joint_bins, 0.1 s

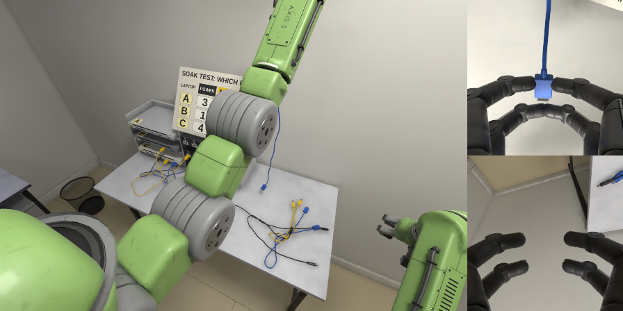R joints 10 -10 60 73 35 -114 -48, 596 -301 1058, 49 -13 -86, 26 97 0, 40, tips 18 -28 131, 18 28 130, -18 28 131, -18 -28 131. L joints -10 83 32 24 1 -93 -43, 824 184 1565, 85 31 -42, -34 94 0, 15, tips 18 13 130, 18 -17 131, -18 -5 132, -18 5 132. Torso joints 800. Base. Head 25 41. Camera 111 35 1655, 68 32 -66, 42 -91 0

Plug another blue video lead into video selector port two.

128 128 128 128 128 128 128 81 128 128 128 128 128 128 128 128 128 128 128 128 128 128 128 128 128 128 128 0 128 128 128 128 128 128 128 128 128 128 128 128 128 128 128 128 128 128
